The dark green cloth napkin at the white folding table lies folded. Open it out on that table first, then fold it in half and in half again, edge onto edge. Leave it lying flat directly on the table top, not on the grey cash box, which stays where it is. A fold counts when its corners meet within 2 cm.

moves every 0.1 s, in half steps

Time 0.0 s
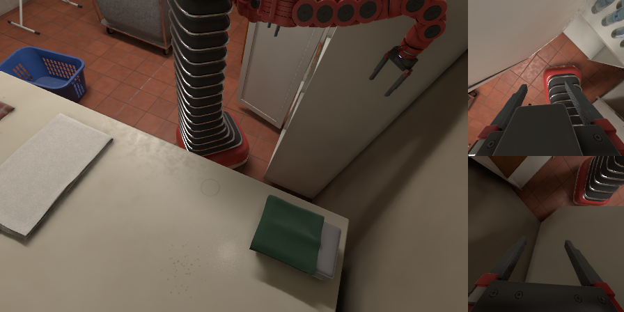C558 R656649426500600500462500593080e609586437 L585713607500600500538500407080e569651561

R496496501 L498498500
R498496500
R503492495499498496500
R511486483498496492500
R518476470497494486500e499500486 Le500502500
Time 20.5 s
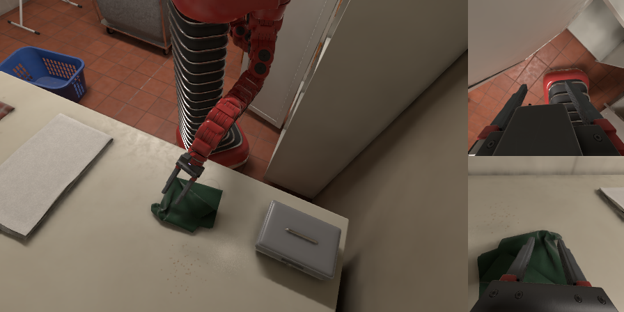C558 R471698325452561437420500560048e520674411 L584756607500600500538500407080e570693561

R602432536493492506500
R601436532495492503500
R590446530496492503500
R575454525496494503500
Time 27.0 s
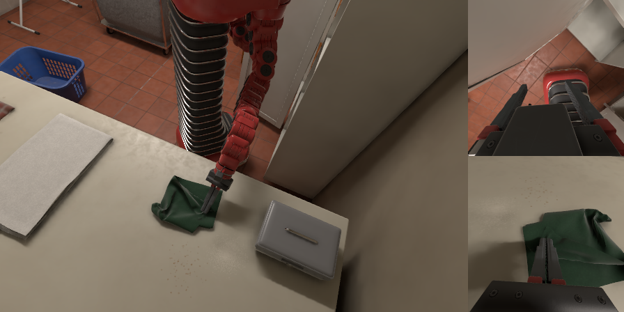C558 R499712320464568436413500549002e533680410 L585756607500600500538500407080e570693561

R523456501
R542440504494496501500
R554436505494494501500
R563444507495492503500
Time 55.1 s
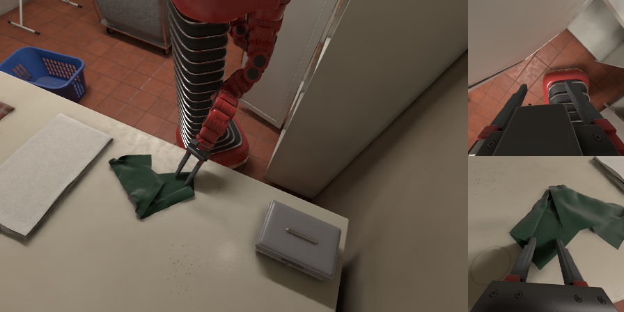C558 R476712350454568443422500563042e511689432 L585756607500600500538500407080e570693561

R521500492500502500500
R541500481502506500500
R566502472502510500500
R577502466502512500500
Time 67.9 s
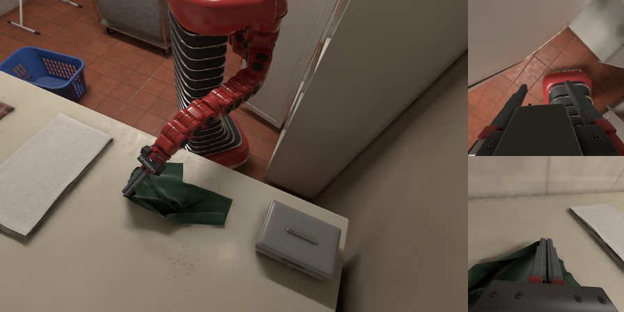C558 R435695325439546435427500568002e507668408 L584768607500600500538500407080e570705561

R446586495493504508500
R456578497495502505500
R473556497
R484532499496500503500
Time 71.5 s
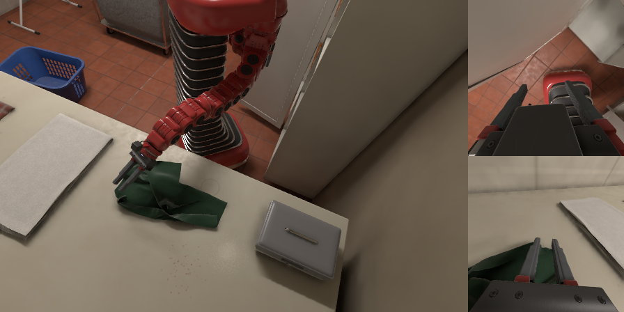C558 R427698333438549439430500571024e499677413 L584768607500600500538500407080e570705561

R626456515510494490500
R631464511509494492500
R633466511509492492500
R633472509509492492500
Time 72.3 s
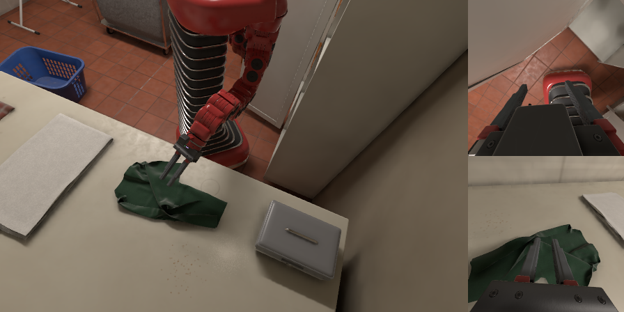C558 R469688334448558438423500564024e517679413 L584768607500600500538500407080e570705561

R631516460504480497500
R628516459504480497500
R617516463504482497500
R602514468504484497500
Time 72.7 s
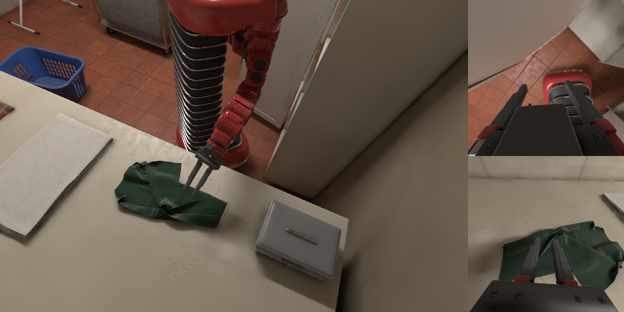C558 R489691328455560434417499555024e528681410 L584768607500600500538500407080e570705561

R569508479502488498500
hold
R516500497
hold
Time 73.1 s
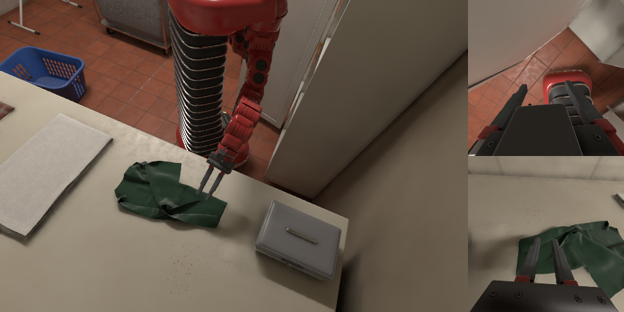C558 R497692325459561432414500551024e532681409 L585768607500600500538500407080e570705561

hold
hold
R512514477500498500500
R524532450502494498500
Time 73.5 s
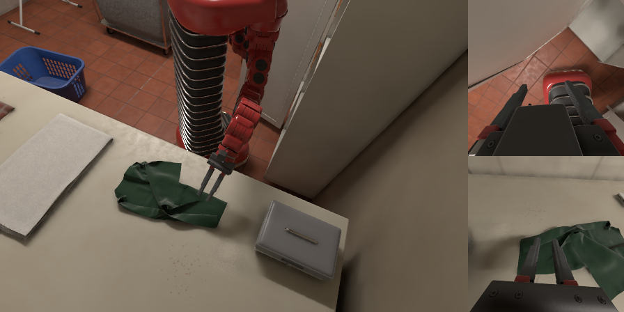C558 R498693324460561432414500551024e532681409 L584768607500600500538500407080e570705561

R539554422504490497500
R543570413504488497500
R538580429505490497500
R525582454505494497500
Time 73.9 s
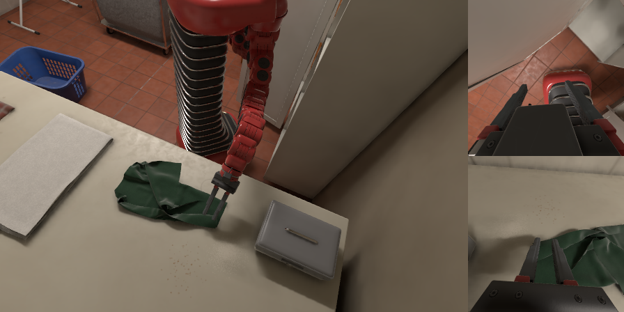C558 R504703311464564432411500546024e537678403 L585768607500600500538500407080e570705561

R514564479505496497500
hold
hold
hold
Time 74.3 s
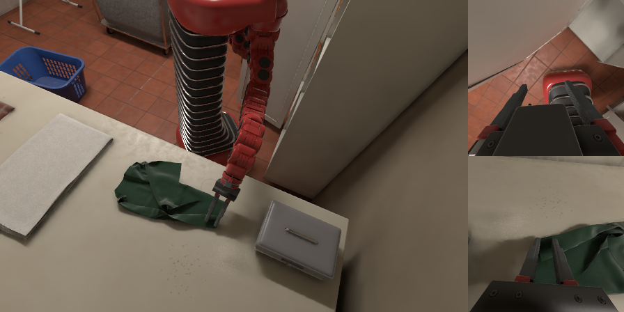C558 R505710309466566433411500545024e538680402 L584768607500600500538500407080e570705561

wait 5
R496498501
hold
hold
hold
R498500500
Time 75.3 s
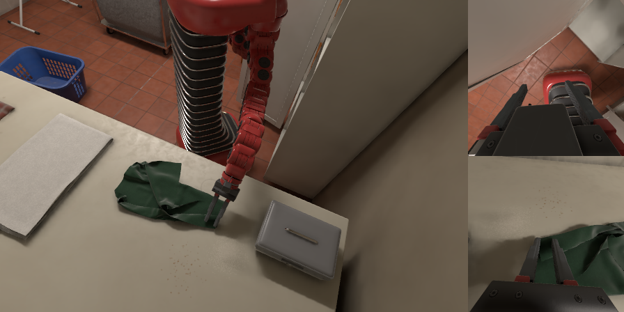C558 R505710309466566433411500545024e538680402 L584768607500600500538500407080e570705561

R498504500
R498506502
R498508502
R498508502
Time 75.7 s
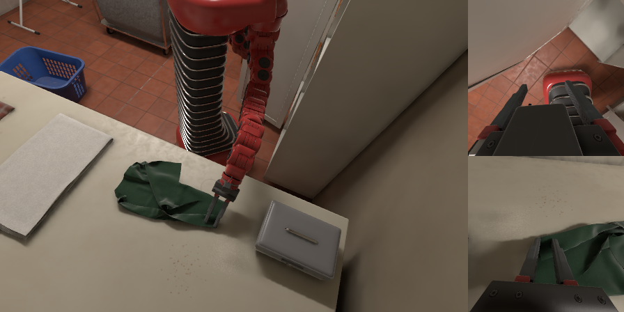C558 R505711309466566433411500545024e538680402 L584768607500600500538500407080e570705561

R498508500
R500510500
R500510500
R498496500
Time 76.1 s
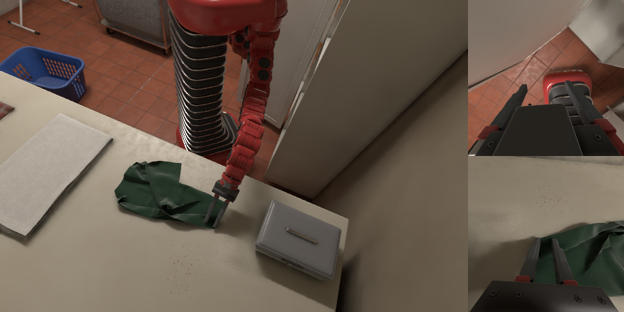C558 R505712309466565432411500545024e538681402 L584768607500600500538500407080e570705561

R498496502
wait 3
R498498500
hold
hold
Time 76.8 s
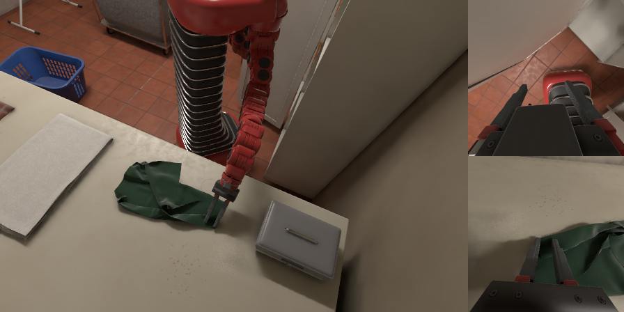C558 R505712309466566433411500545024e538681402 L584768607500600500538500407080e570705561

hold
R500500500
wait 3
R498498502500500500494
hold
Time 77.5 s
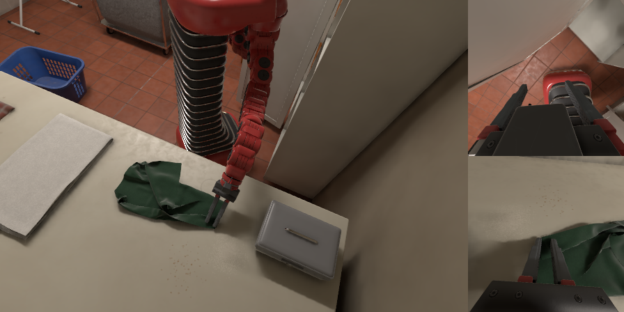C558 R505712309466565433411500545019e538681402 L584768607500600500538500407080e570705561

R498498500500500500494
R496500501
R496500501500500500496
hold
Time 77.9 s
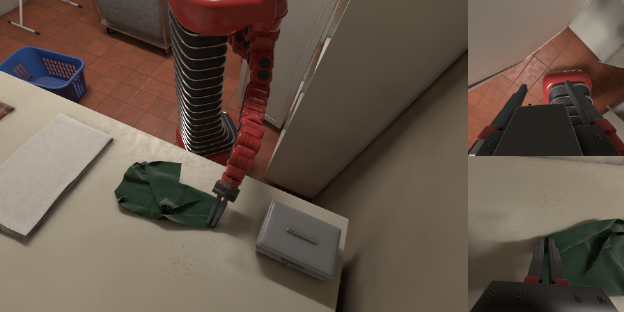C558 R505712309466565433411500545008e538681402 L584768607500600500538500407080e570705561

R498498502500500498497
hold
R498498500500500500497
hold
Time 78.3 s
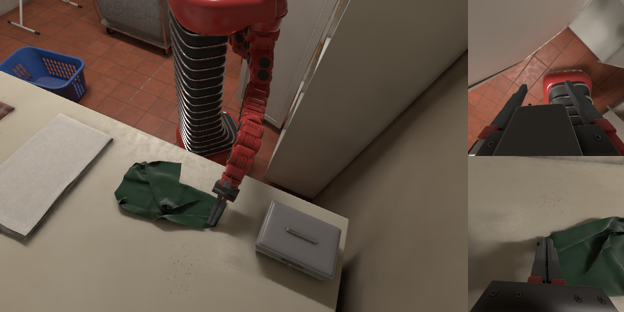C558 R505712309466565432411500545002e538681402 L584768607500600500538500407080e570705561

hold
R498498500500500500504
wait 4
R500474498498500500500
R501450494496500501500
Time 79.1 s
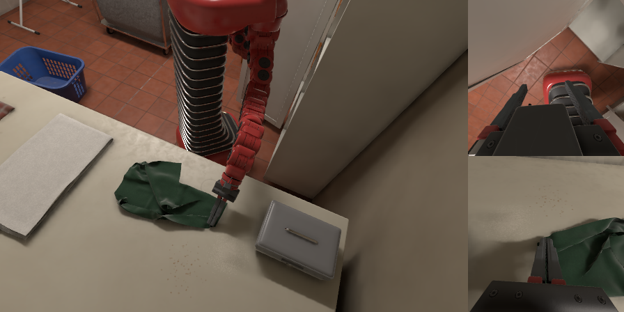C558 R505711309466565433411500545002e538681402 L584768607500600500538500407080e570705561

R500428482491500504500
R498420472485500507500
R498420462480498510500
R498428460480498510500
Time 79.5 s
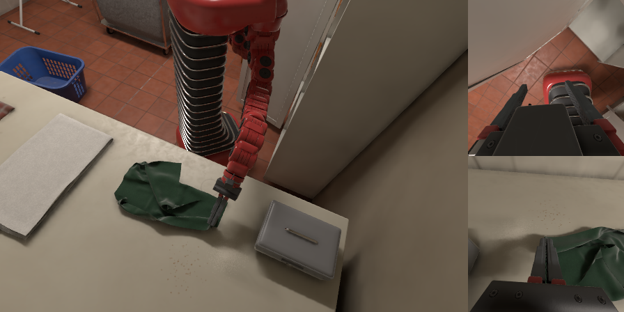C558 R505700305464560429411500545002e540675400 L584768607500600500538500407080e570705561

R498450470483498508500
hold
hold
hold
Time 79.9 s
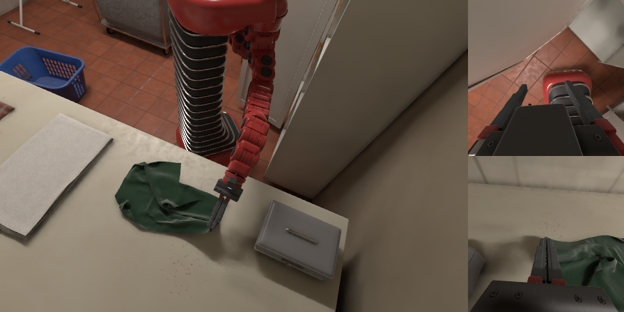C558 R505695302463554425410500544002e541673400 L584768607500600500538500407080e570705561

hold
hold
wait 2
R497506484493494504500
R493518467485490507500
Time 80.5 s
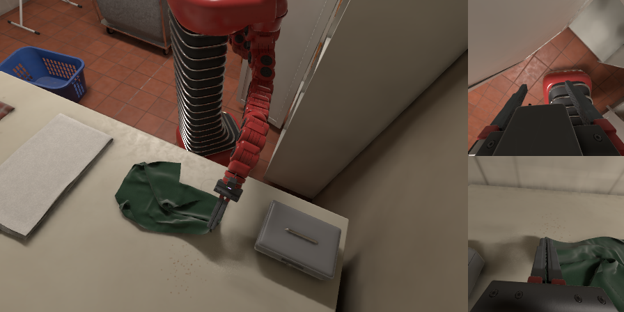C558 R505694301463553424410500544002e540673400 L584768607500600500538500407080e570705561

R493530455479488508500
R492540453477486509500
R492548461481490508500
R491554469
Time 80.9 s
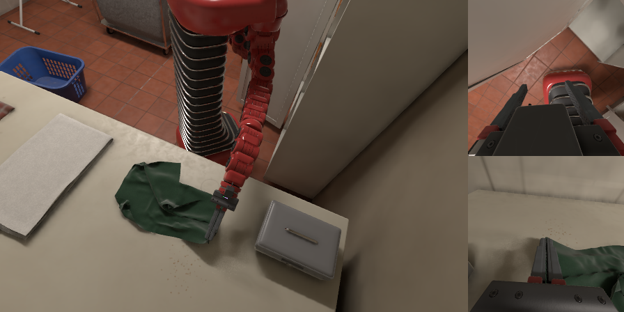C558 R504701293465543416408500538002e539677399 L584768607500600500538500407080e570705561

R493560477491498504500
R498560482494498501500
R501546487
hold
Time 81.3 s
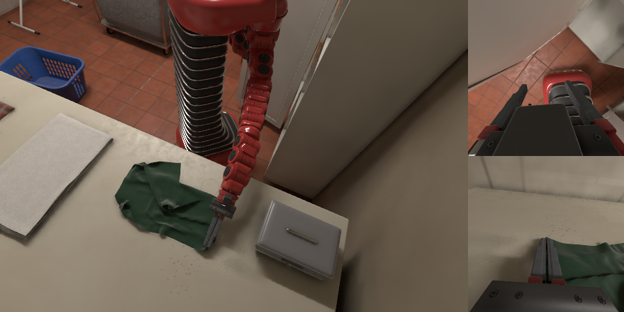C558 R503709290465539415407500538002e538677397 L584768607500600500538500407080e570705561

hold
R500502500
hold
hold
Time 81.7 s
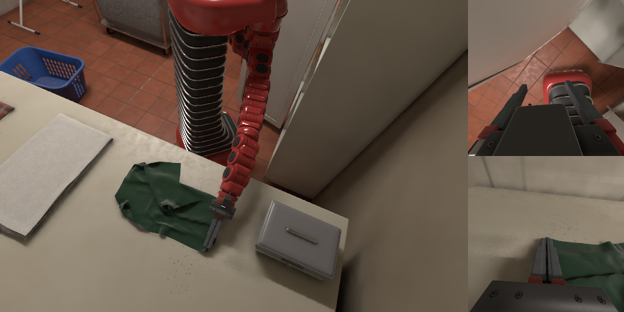C558 R503710290466539415407500537002e537677397 L584768607500600500538500407080e570705561

hold
R498498502500500500526
hold
hold
hold
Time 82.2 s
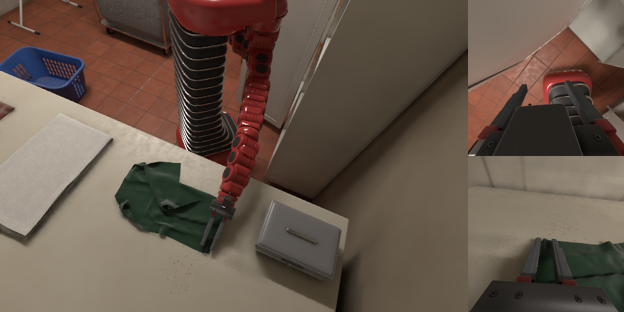C558 R503710290466539415407500537028e536677397 L584768607500600500538500407080e570705561

hold
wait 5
R501496504
hold
hold
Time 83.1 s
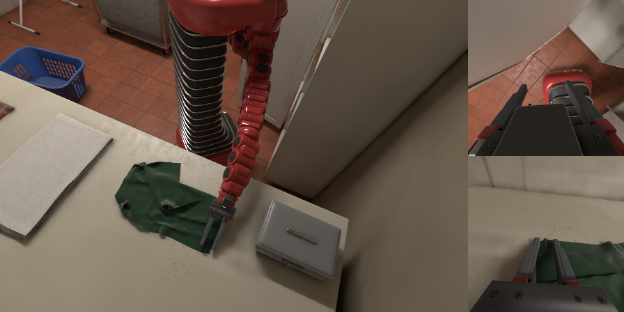C558 R504710290466539415407500537028e537677397 L584768607500600500538500407080e570705561

hold
hold
hold
R491474514500500500520e510498508
R483450524e512496516
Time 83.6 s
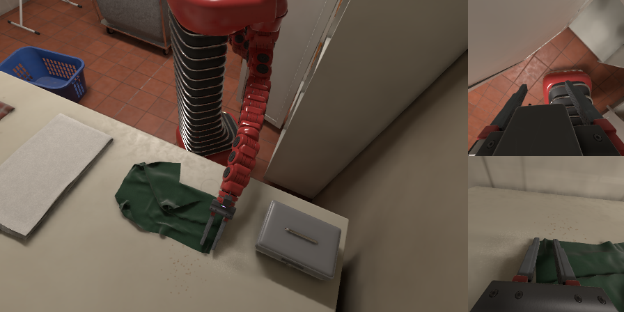C558 R503710290466539415407500537028e537677397 L584768607500600500538500407080e570705561

R463430547505506497500e501500526
R437428570513514493500
R414430587520520490500
R398438597524522489500
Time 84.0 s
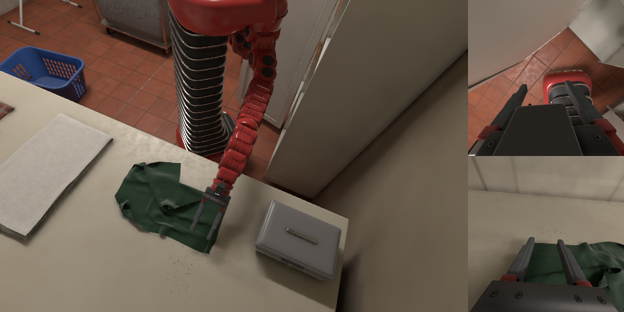C558 R495700299463544418409501542048e535677401 L585768607500600500538500407080e570705561

R386446599524524489500
R378456599520526490500
R368474593516526490500
R360490584511526494500
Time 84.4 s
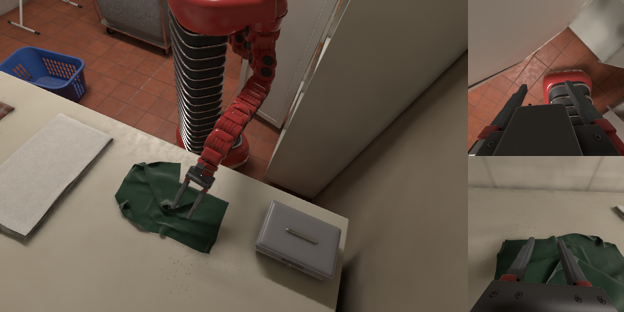C558 R478692313456554428415501553048e527671405 L584768607500600500538500408080e570705561

R357504577507524496500
R356510571505524497500e424496520
R368512564504522497500e428502519
R387512556502518498500
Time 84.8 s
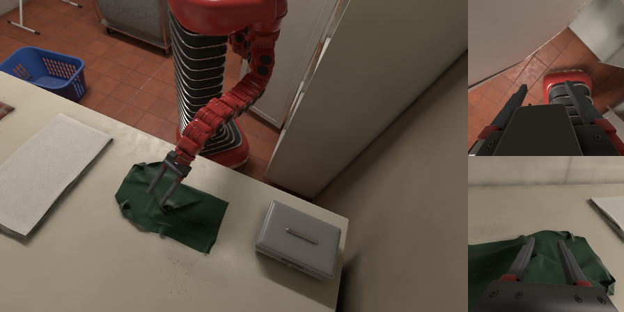C558 R457693324449558436422500563048e517670408 L584768607500600500538500407080e570705561

R420508539500514500500
R454502524
hold
hold
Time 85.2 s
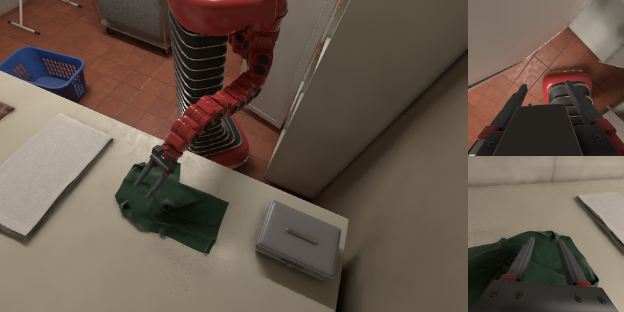C558 R448694328445558439426500567048e512670409 L584768607500600500538500407080e570705561

hold
hold
R512502528502510498479
R528506557503520495500
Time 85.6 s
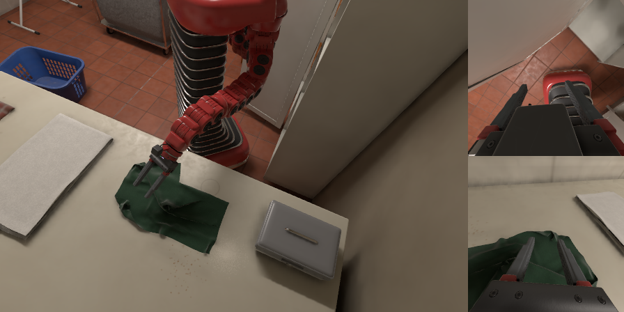C558 R447695329445558440427500568048e512670409 L584768607500600500538500407080e570705561

R548508592505532495500
R562510612507542494500
R568518621507548492500
R568528619507552492500
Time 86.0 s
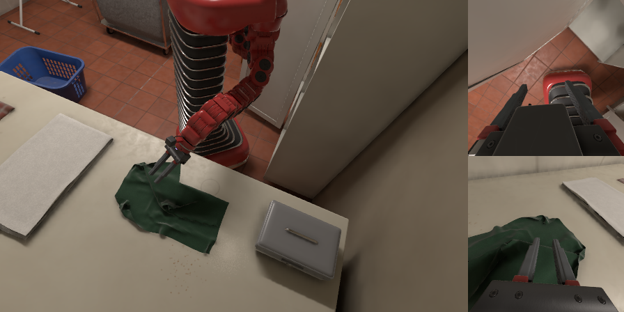C558 R456696344437561452440500580027e517679416 L584768607500600500538500407080e570705561

R559540608507554492500
R550548594505554493500
R539560569506544491500
R526570548506532489500
